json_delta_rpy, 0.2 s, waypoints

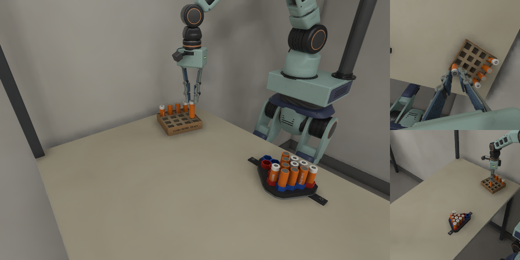R 478 -171 140, 0 0 -100, 52 -85 1, 20. Base. Camera 978 472 462, -54 -68 -50, -78 62 0

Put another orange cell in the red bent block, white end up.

{"arm": {"position": {"x": 1.5, "y": 54.2, "z": 0.0}, "rotation": {"roll": 0.2, "pitch": 0.1, "yaw": 0.0}, "grip": 0.08}}
